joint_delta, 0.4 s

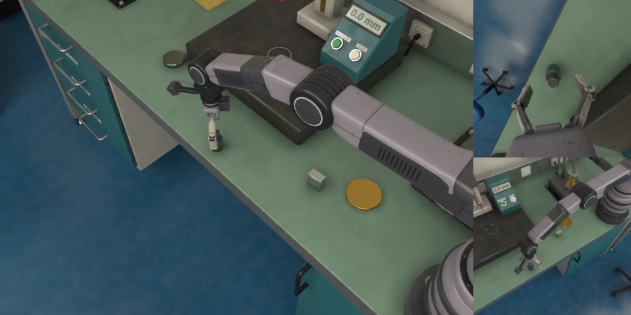R joints -51 82 35 0 63 141, 396 483 66, 0 0 -100, 100 0 0, 74. Camera -318 365 955, 58 6 -81, 5 -100 -4

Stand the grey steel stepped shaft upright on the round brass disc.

R500541464501493501484
